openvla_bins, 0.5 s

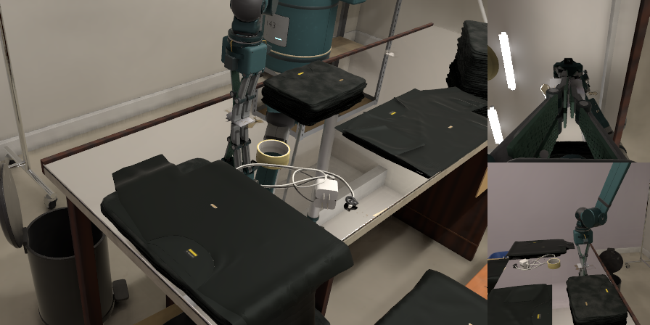R -13 -142 1470, -8 83 56, -68 -45 57, 2. Camera 1471, 7 -83 -55

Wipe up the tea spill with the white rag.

136 134 120 128 128 128 0
